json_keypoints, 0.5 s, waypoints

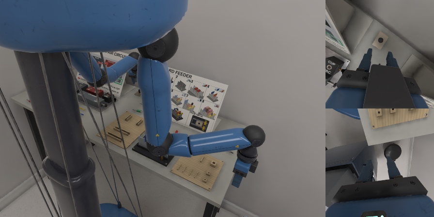R 229 -518 131, 0 0 -100, 100 0 0, 40. L 667 267 121, 38 17 -91, 41 -91 0, 44. Base. Camera -444 -525 855, 73 39 -57, 50 -86 5
{"right": {"points": [229.2, -518.1, 250.5, 198.9, -518.3, 130.5, 259.3, -518.5, 130.5]}, "left": {"points": [621.5, 246.4, 230.2, 680.0, 237.3, 121.0, 654.1, 295.8, 121.0]}, "base": [0.0, 0.0, 0.000]}

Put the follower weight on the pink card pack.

{"right": {"points": [229.5, -518.5, 250.3, 199.0, -518.6, 130.4, 259.3, -518.8, 130.2]}, "left": {"points": [670.7, 263.7, 226.0, 730.4, 257.6, 117.3, 701.5, 314.7, 117.1]}, "base": [0.0, -0.1, 0.000]}
